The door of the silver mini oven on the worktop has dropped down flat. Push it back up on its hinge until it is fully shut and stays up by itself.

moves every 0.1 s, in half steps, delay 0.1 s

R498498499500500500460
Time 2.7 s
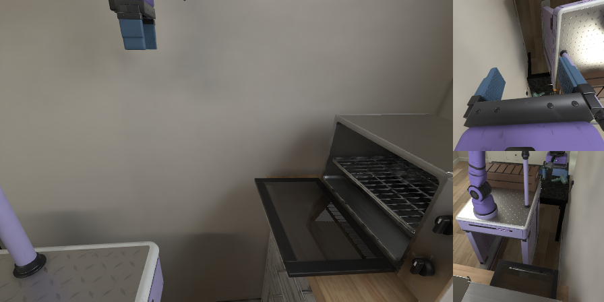C525 R452503379500600500507500400094e440439277

R506508500501500496460
R519524499500500492460
R532534497500500487460
R539538495501500484460
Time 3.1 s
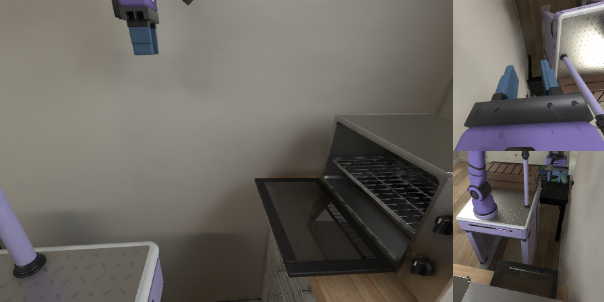C525 R456507379506600500507499400021e440439278

R543542494503500482500
R545546497503500482500
R545550497501500482500
R545556497502500480500
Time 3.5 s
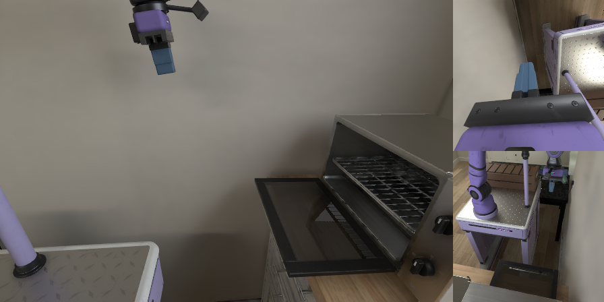C525 R468519379521598501507500400000e441439279

R547558495502500478500
R551558496502500478500
R553560497501500477500
R551562496501500477500
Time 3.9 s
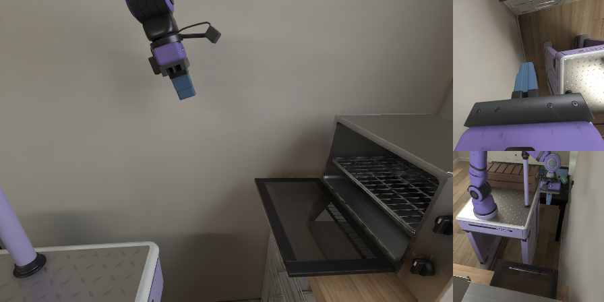C525 R478531378535594502507500400000e442441284

R547564497503500476500
R549566496503500476500
R549568496503500476500
R549568498502500478500
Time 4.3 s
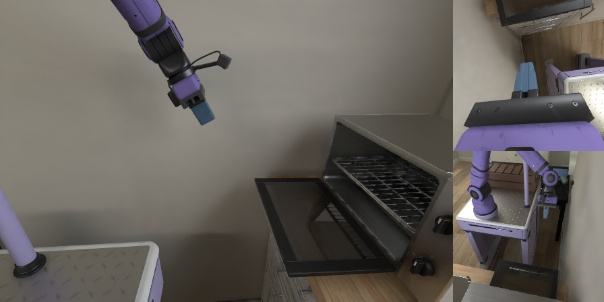C525 R489546377551586504507500400000e442444293

R544570499502500478500
R540568497503500476500
R537568496501500475500e478532567
R535568494501500477500e475538570
